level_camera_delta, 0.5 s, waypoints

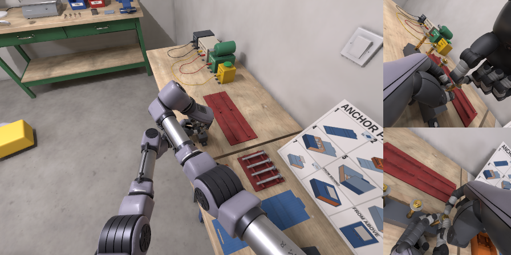R 44 558 453, 0 100 0, 99 0 15, 1, tips 15 35 108, 22 58 110, 5 45 63, -12 42 56, -28 40 51. L 44 585 456, 99 15 2, 2 0 -100, 2, tips 15 -39 124, 21 -55 125, 5 -57 126, -12 -43 56, -28 -40 51. Base. Head -16 52. Camera 1457, 0 78 62, 100 0 0

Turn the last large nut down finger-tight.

R497502498499499500509t500493500i501508499m500499504r500499502l500498503 L494501500500500500498t502484494i500508497m500511494r500500500l500500500 B500500500
